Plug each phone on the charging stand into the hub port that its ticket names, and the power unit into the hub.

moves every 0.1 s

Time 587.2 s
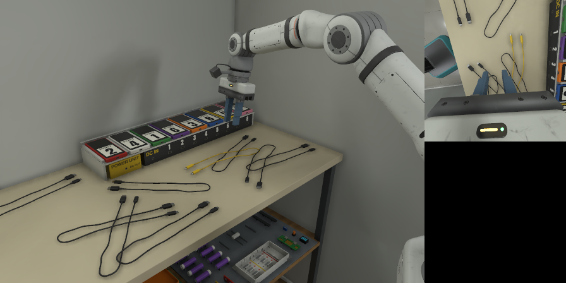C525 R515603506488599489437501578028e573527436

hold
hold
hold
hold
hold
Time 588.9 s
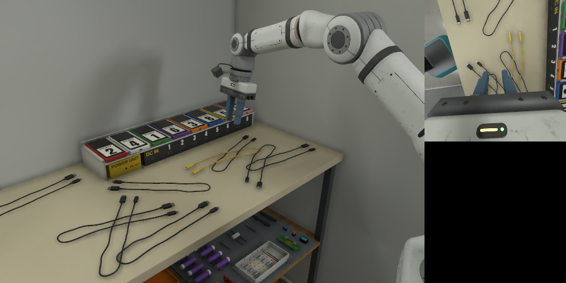C525 R517603508487599489439501579028e573528437

R489500490500498500500 B502497478
R489500490500497500500 B502497477
R488500488500497500500 B502496476
R487499487500497500500 B502496474
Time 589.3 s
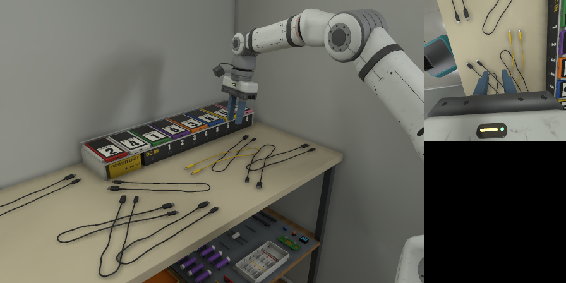C525 R518603509487599489439501579028e573527437

R485500487500497500500 B502495474
R485501486500496500500 B502495473
R485499485500496500500 B502494472
R482500484500496500500 B502493472
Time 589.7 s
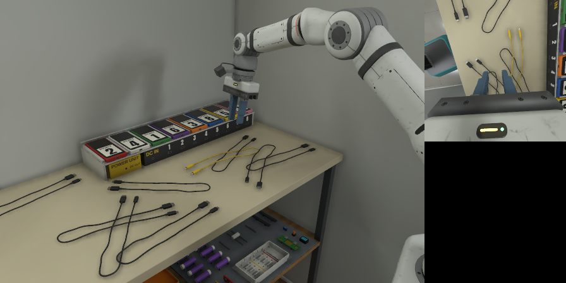C525 R519603510487599489440501580028e574526438

R481500484500496500500 B502492471
R480500482500496500500 B501492471
R481499482500495500500 B501491470
R480499482500495501500 B501490469
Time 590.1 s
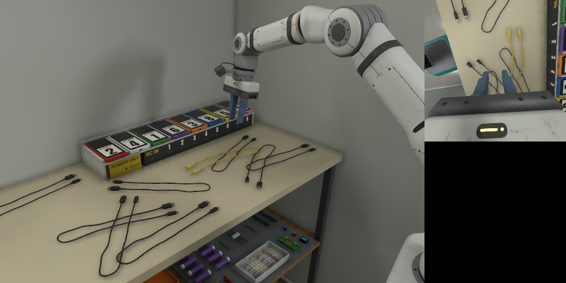C525 R519603510487599489440501580028e573524438

R480500483500495500500 B501489468
R479501481499496500500 B501488467
R480500481499496500500 B502487467
R478501481500495500500 B501486467
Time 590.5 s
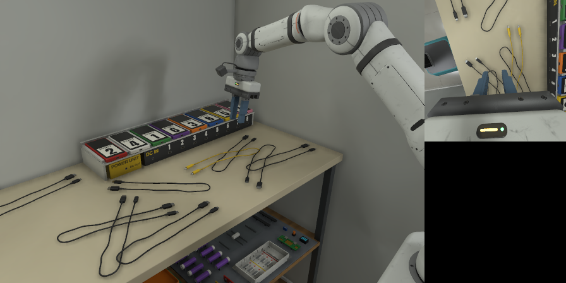C525 R521603511487599489441501581028e573523439

R477499480500494500500 B501485468
R475499477500494500500 B501484468
R476500478500495500500 B501483467
R477501479500495500500 B501482467
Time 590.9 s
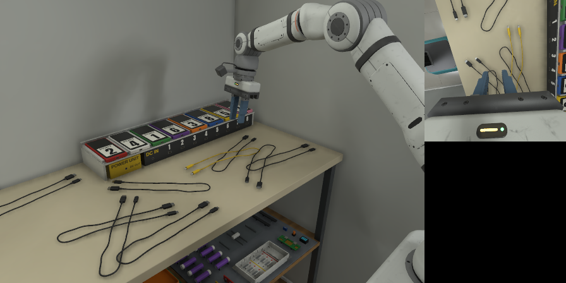C525 R520603511487599489441501581028e573522439

R477499479500495501500 B501482466
R477499479500495501500 B502480467
R476500480500494500500 B502479468
R476500478500494500500 B503478467
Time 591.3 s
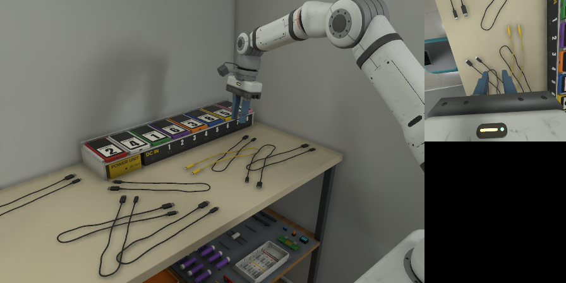C525 R521603511487599489441501581028e574520439

R476499478500494500500 B504477469
R475500478500495500500 B503477471
R474500477500494500500 B503476472
R474500476500494500500 B504475471
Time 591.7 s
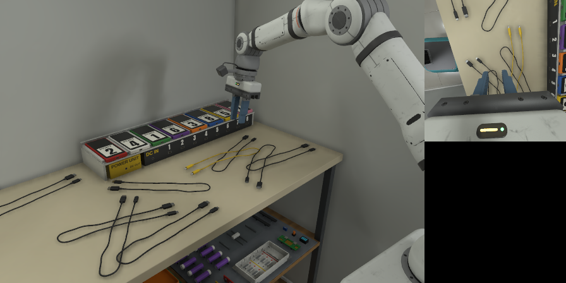C525 R521603510487599490441501581028e573519439

R477500480499495500500 B505474471
R479500482499495500500 B505473472
R478500480500495500500 B505473473
R478499479500495500500 B505472474
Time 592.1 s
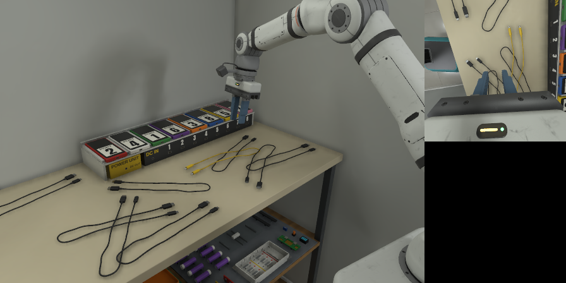C525 R520603510487599489440501580028e573518440

R479499480500495500500 B505471474
R480500481500495500500 B506470474
R481501482500496500500 B507469473
R483500484500496501500 B507469474
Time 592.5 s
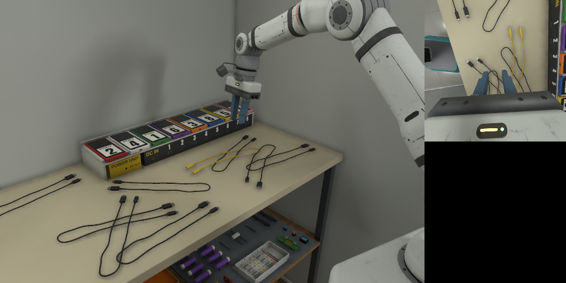C525 R521603510487599489441501581028e573516439

R482500484500496501500 B507468478
R479499481500495500500 B506468480
R480499482500496500500 B507467482
R480501483500496500500 B506466483
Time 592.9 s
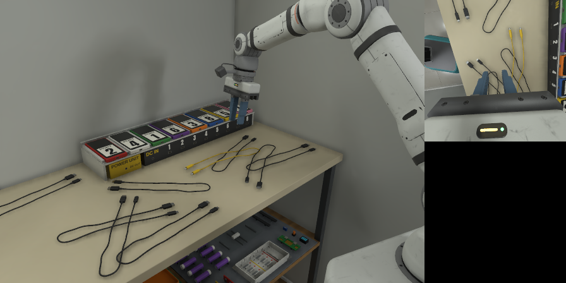C525 R520603509487599489440501580028e573516440

R485499485500496500500 B506466484
R484500485499496500500 B506465486
R486499487500497500500 B506465486
R488501490500497500500 B505464488
